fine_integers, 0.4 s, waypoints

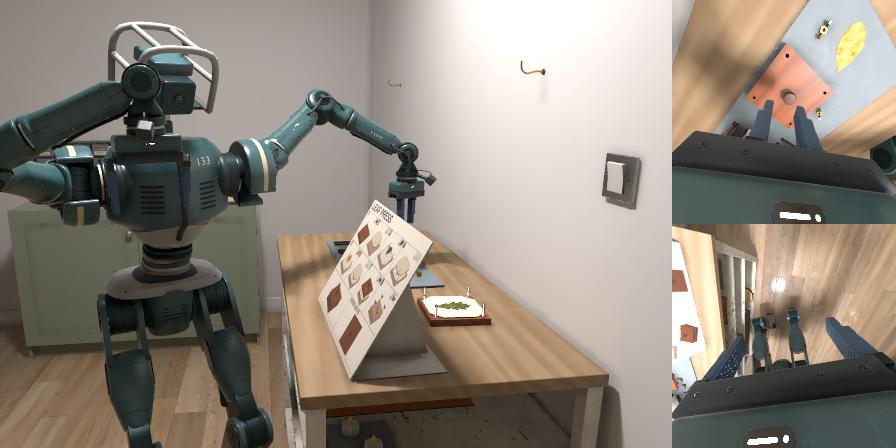R 397 -125 334, 0 0 -100, 0 -100 0, 110. L 113 695 150, 1 -1 -100, 8 -100 1, 30. Base. Camera 1360 -336 516, -83 51 -23, 53 85 0
39739,-12527,33387,-31408,0,16,11000,11295,69528,15002,31323,1256,158,2990,0,0,0

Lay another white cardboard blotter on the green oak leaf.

39744,-12541,33385,-31416,-1,0,11000,-3960,75154,18998,31027,-4806,81,2990,-2,0,0
